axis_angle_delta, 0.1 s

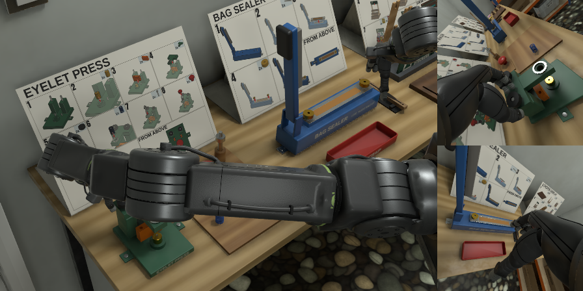R 466 89 279, 0 0 -100, 100 0 0, 81, tips 13 -10 103, 18 89 104, 3 89 105, -11 90 102, -24 88 86. L 308 620 110, -1 0 -100, -64 77 0, 39, tips 12 -13 105, 20 -65 105, 5 -65 105, -8 -34 53, -18 -34 48. Base. Camera -425 475 939, 73 -5 -68, -5 -100 1

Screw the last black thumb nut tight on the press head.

right position: 0.0 0.0 0.0
left position: 0.1 0.0 0.0; rotation: -0.01 0.01 1.00 7.0; thumb: 0.0 0.0 0.0; index: 0.0 0.0 0.0; middle: 0.0 0.0 0.0; ring: 0.0 0.0 0.3; little: 0.1 0.1 0.2
base: 0.0 0.0 0.0
